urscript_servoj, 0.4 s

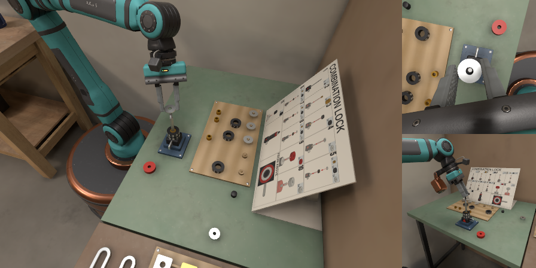R joints 33 -26 116 -20 75 -125, 345 -278 186, 3 -42 -91, -100 -7 0, 33. Camera 406 -769 655, 4 63 -78, 100 -6 0
servoj([0.5843, -0.4462, 2.0210, -0.3544, 1.3082, -2.1779])
rq_move(179)

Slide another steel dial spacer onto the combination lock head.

servoj([0.5863, -0.4485, 2.0933, -0.3615, 1.2417, -2.1542])
rq_move(192)
